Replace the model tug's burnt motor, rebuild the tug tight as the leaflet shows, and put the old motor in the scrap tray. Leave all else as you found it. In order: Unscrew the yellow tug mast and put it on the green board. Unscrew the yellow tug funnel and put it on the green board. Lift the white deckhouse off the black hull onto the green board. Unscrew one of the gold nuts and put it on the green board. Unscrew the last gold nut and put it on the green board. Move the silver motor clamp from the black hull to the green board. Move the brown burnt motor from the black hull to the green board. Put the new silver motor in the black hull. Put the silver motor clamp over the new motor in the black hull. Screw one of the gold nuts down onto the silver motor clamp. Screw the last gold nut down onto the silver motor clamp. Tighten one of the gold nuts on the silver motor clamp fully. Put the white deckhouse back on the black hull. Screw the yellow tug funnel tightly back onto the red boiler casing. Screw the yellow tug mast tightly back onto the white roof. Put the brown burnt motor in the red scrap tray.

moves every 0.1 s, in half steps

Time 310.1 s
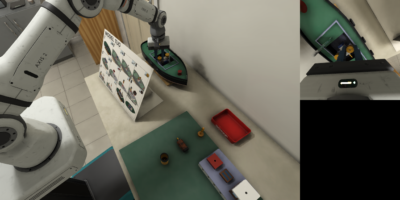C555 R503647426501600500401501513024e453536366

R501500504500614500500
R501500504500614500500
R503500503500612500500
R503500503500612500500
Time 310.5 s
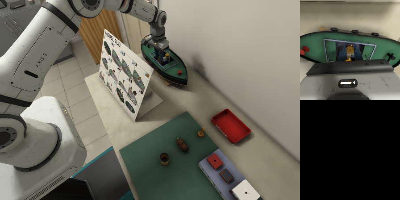C555 R503647426500600500440500580024e453536366

R503500503502614499500
R503500503502614499500
R505500502502614499500
R504500500500614500500
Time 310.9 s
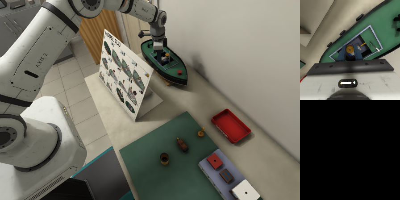C555 R503647426500600500516500599024e453536366

R504500500500614500500
R504500500499612498500
R504500499499612498500
R504500499499614498500
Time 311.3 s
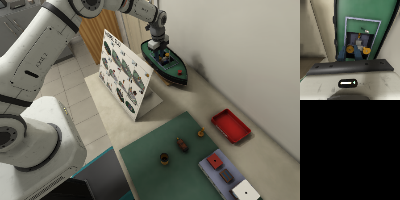C555 R503647426500600500582500558024e453536366

R504500499500614500500
R504500499500610500500
R503500497500596500500
R501500497500576500514
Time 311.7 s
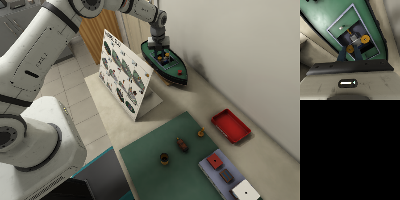C555 R503647426500600501599500489024e453536366

R501500497500544500508
hold
hold
hold
hold
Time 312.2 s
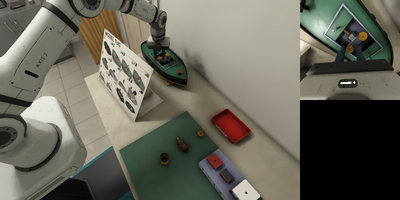C555 R503647426500600501597500477032e453536366

R500498500500474500500
R500498500500444500500
R500500500500416500500
R500500500500400500500
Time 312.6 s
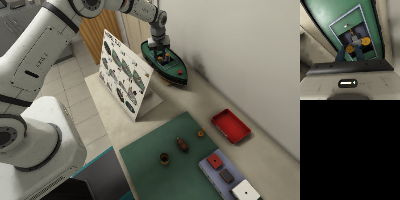C555 R503647426500600500599500511032e453536366

R500500500500390500500
R500498500500388500500
R500500500500388500500
R500500500500388500500
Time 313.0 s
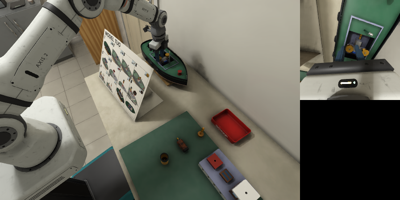C555 R503647426500600500554500584032e453537366

R499500498500388500500
R499500498500388500500
R500500500500388500500
R500500500500388500500
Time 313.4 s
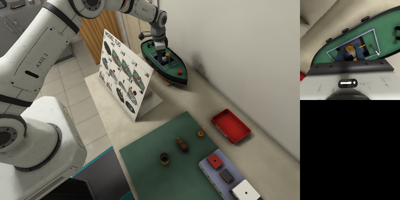C555 R503647426500600500477500597032e453537366

R498498501500388500500
R497498499502388499500
R500498500502388499500
R500500500500388500500
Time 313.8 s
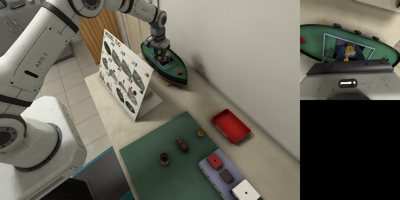C555 R503647426500600501414500552032e453536366

R500500500500388500500
R500500500500388500500
R500498500500390500500
R500498500500388500500
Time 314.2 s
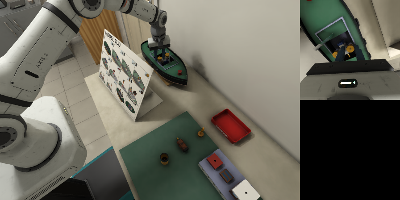C555 R503647426500600500403500475032e453536366

R500500500500388500500
R499500498500388500500
R499500498502388499500
R499500498502388499500
